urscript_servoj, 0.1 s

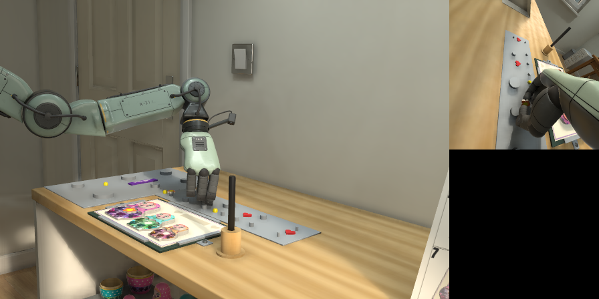R joints 39 51 52 -29 -106 93, 557 -497 806, 12 10 -99, -75 -64 -16, 3, tips 22 40 128, 24 71 130, 8 53 89, -13 49 80. Torso joints 525. Camera -414 -1090 1140, 86 48 -18, 49 -87 3
servoj([0.6803, 0.8857, 0.9138, -0.4980, -1.8583, 1.6287])
rq_move(248)
set_thumb([0.022, 0.040, 0.128])
set_index([0.024, 0.071, 0.130])
set_middle([0.008, 0.053, 0.089])
set_ring([-0.013, 0.049, 0.080])
set_torso([0.525])

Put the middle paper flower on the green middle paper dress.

servoj([0.6851, 0.8834, 0.9137, -0.4931, -1.8561, 1.6292])
rq_move(245)
set_thumb([0.022, 0.039, 0.128])
set_index([0.023, 0.074, 0.131])
